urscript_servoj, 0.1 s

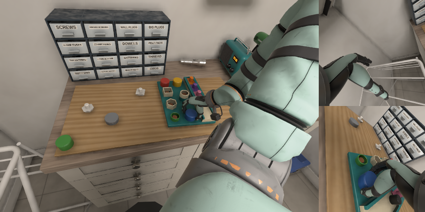R joints 10 142 -78 140 -67 -30 -173, 211 -479 47, 2 -2 -100, 100 -6 2, 46, tips 13 10 104, 20 68 105, 5 69 105. L joints 115 75 -69 105 125 -108 91, 480 202 369, 0 0 -100, -100 0 0, 81, tips 13 10 103, 18 -89 104, 3 -90 105. Torso joints 272. Base. Head -52 42. Camera 93 -66 491, 39 -58 -71, -78 -62 7
servoj([0.1807, 2.4843, -1.3614, 2.4354, -1.1643, -0.5238, -3.0114]) # right
rq_move(109) # right
set_thumb([0.013, 0.010, 0.104]) # right
set_index([0.020, 0.068, 0.105]) # right
set_middle([0.005, 0.069, 0.105]) # right
servoj([2.0061, 1.3163, -1.1961, 1.8298, 2.1851, -1.8802, 1.5880]) # left
rq_move(0) # left
set_thumb([0.013, 0.010, 0.103]) # left
set_index([0.018, -0.089, 0.104]) # left
set_middle([0.003, -0.090, 0.105]) # left
set_torso([0.272])
set_base([0.000, 0.000, 0.0000])
set_head([-0.8989, 0.7379])

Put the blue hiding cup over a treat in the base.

rq_move(49) # right
set_thumb([0.013, 0.000, 0.104]) # right
set_index([0.020, 0.079, 0.105]) # right
set_middle([0.005, 0.079, 0.105]) # right
set_base([0.000, 0.000, 0.0002])
set_head([-0.8968, 0.7370])
